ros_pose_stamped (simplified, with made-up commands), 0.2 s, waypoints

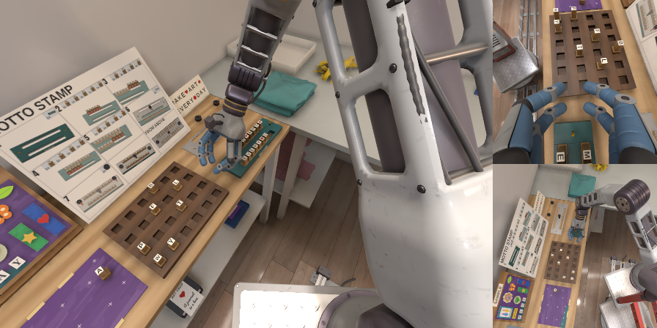R 666 295 74, -46 33 -82, 57 82 1, 26, tips 18 -21 146, 18 21 146, -18 21 146, -18 -21 146. Base. Head 2 52. Camera 278 193 578, 61 2 -79, 4 -100 0
pose: {position: {x: 0.6659, y: 0.2948, z: 0.0744}, orientation: {x: -0.282, y: -0.911, z: -0.095, w: 0.284}}
gripper: {position: 0.0263}
thumb: {thumb_x: 0.0184, thumb_y: -0.0212, thumb_z: 0.1464}
index: {index_x: 0.0184, index_y: 0.0211, index_z: 0.1464}
middle: {middle_x: -0.0184, middle_y: 0.0211, middle_z: 0.1461}
ring: {ring_x: -0.0184, ring_y: -0.0213, ring_z: 0.1463}
base: {forward: 0.0000, left: 0.0000, turn_left: 0.000}
head: {pan: 0.040, tilt: 0.910}

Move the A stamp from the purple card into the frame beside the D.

pose: {position: {x: 0.6213, y: 0.3320, z: 0.0724}, orientation: {x: -0.286, y: -0.910, z: -0.096, w: 0.284}}
gripper: {position: 0.0261}
thumb: {thumb_x: 0.0184, thumb_y: -0.0204, thumb_z: 0.1463}
index: {index_x: 0.0184, index_y: 0.0212, index_z: 0.1463}
middle: {middle_x: -0.0184, middle_y: 0.0212, middle_z: 0.1461}
ring: {ring_x: -0.0184, ring_y: -0.0214, ring_z: 0.1462}
head: {pan: 0.042, tilt: 0.910}
